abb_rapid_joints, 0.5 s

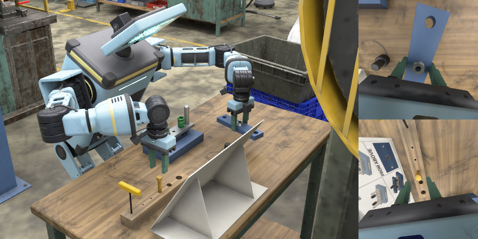R joints 134 52 -96 100 -80 95 -39, 518 -294 142, 0 -1 -100, -100 6 0, 41. L joints 121 40 -90 93 92 -92 -143, 551 215 78, 0 -1 -100, 28 96 0, 54. Torso joints 383. Base. Camera 1266 -1248 940, -51 73 -46, 82 57 -1
T_ROB_R: MoveAbsJ [134.0,52.4,-95.9,99.8,-80.1,94.8,-39.4], vmax, fine, tool0;
T_ROB_R: g_MoveTo 40.7;
T_ROB_L: MoveAbsJ [121.2,40.2,-89.7,93.4,92.1,-91.5,-142.9], vmax, fine, tool0;
T_ROB_L: g_MoveTo 53.9;
Set_torso [383.0];
Set_base [0.0,0.0,0.0];

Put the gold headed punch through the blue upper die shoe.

T_ROB_R: MoveAbsJ [135.0,52.6,-99.6,100.4,-79.9,92.0,-39.5], vmax, fine, tool0;
T_ROB_R: g_MoveTo 39.6;
T_ROB_L: MoveAbsJ [124.2,39.9,-88.5,94.9,94.9,-94.5,-134.7], vmax, fine, tool0;
T_ROB_L: g_MoveTo 43.9;
Set_torso [385.2];
